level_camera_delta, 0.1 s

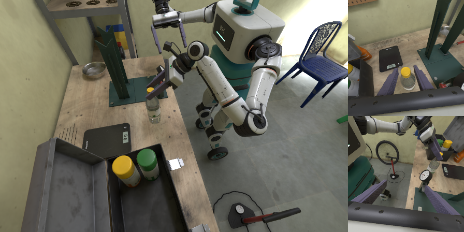R -4 434 774, 28 67 -69, -95 7 -31, 128. L -101 468 482, -72 70 -4, -5 0 100, 52. Camera 673, 1 80 60, 100 -1 0

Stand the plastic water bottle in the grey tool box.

R500500500 L500500501500500500466
